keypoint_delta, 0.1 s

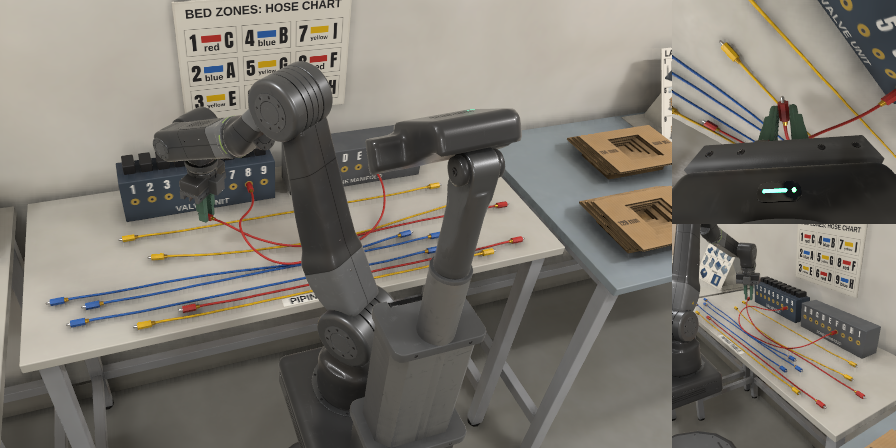R -245 901 1078, 0 100 0, 41 0 91, 15. Base. Camera 1006, 4 65 76, 100 -6 0

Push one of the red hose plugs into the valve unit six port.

R508499524502500516498500484 B500500500
